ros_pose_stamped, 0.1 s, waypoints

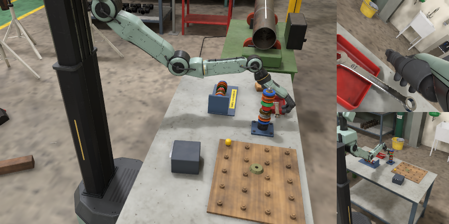R 859 56 44, 0 -12 -99, 100 -2 0, 0, tips 79 114 96, 30 97 126, 6 101 133, -18 95 126. Base. Camera 674 -1280 894, -21 80 -56, 97 24 -2
pose: {position: {x: 0.8593, y: 0.0563, z: 0.0440}, orientation: {x: 0.713, y: 0.699, z: -0.042, w: 0.043}}
gripper: {position: 0.0000}
thumb: {thumb_x: 0.0791, thumb_y: 0.1145, thumb_z: 0.0956}
index: {index_x: 0.0298, index_y: 0.0970, index_z: 0.1260}
middle: {middle_x: 0.0065, middle_y: 0.1009, middle_z: 0.1328}
ring: {ring_x: -0.0177, ring_y: 0.0949, ring_z: 0.1265}
base: {forward: 0.0000, left: 0.0000, turn_left: 0.000}

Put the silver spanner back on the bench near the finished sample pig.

pose: {position: {x: 0.8613, y: 0.0568, z: 0.0500}, orientation: {x: 0.713, y: 0.699, z: -0.043, w: 0.042}}
thumb: {thumb_x: 0.0793, thumb_y: 0.1143, thumb_z: 0.0957}
index: {index_x: 0.0300, index_y: 0.0976, index_z: 0.1258}
middle: {middle_x: 0.0065, middle_y: 0.1011, middle_z: 0.1329}
ring: {ring_x: -0.0174, ring_y: 0.0953, ring_z: 0.1271}
base: {forward: 0.0002, left: 0.0000, turn_left: 0.001}
